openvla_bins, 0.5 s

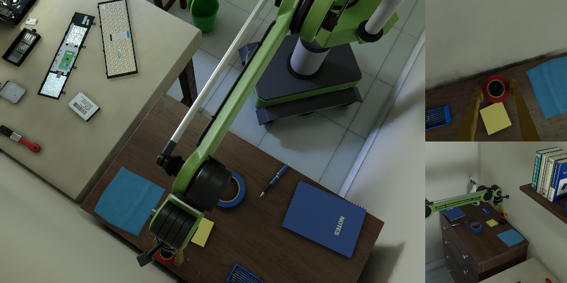R -120 292 845, -17 50 85, -80 -57 17, 61. Camera 1826, -2 -27 -96

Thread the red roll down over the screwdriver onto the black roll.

128 134 148 130 128 128 123
